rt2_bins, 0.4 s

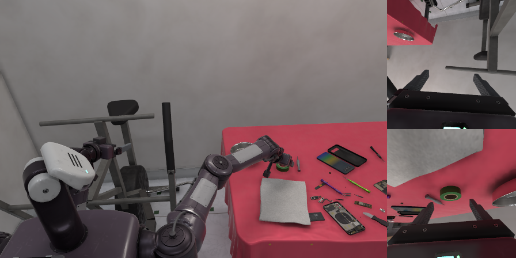R 708 -650 54, 57 -38 -72, 55 83 0, 88. L 576 40 302, 87 -32 -37, 34 94 0, 110. Camera -370 -326 940, 85 5 -53, 1 -100 -9

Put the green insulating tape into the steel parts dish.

0 139 121 108 128 127 129 51 128 128 128 128 128 128 0
